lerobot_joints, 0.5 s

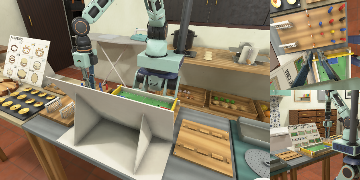R joints -3 36 -34 106 27 47 41, 468 -189 934, -1 0 -100, -100 -7 1, 20. Torso joints 380. Base. Camera 960 274 1296, -79 -36 -50, -42 91 1
{"j1.pos": -3.4, "j2.pos": 35.6, "j3.pos": -34.5, "j4.pos": 105.7, "j5.pos": 26.6, "j6.pos": 47.4, "j7.pos": 41.4, "grip.pos": 14, "t1.pos": 379.6, "forward.pos": 0.0, "left.pos": 0.0, "turn_left.pos": 0.0}

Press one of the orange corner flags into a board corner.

{"j1.pos": 0.6, "j2.pos": 41.4, "j3.pos": -32.0, "j4.pos": 104.4, "j5.pos": 30.9, "j6.pos": 43.4, "j7.pos": 40.6, "grip.pos": 14, "t1.pos": 379.6, "forward.pos": -0.1, "left.pos": 0.2, "turn_left.pos": 0.0}
